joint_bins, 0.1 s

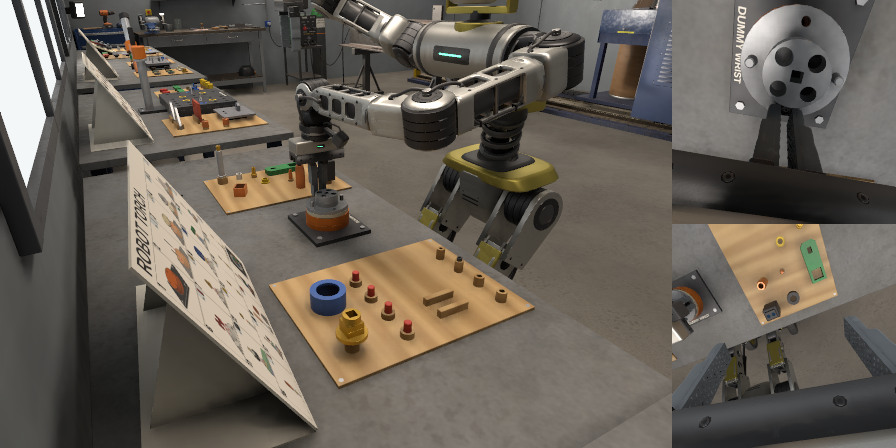R joints 135 60 -102 103 -62 111 -124, 367 -292 1141, 0 0 -100, -17 -99 0, 110. L joints 77 6 -85 84 76 -92 -14, 420 -45 852, 0 0 -100, 100 -3 0, 8. Torso joints 368. Base. Camera 814 836 1236, -40 -81 -44, -89 45 -2

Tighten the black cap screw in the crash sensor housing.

128 128 128 128 128 128 128 255 131 129 124 129 131 131 89 0 127 128 128 128
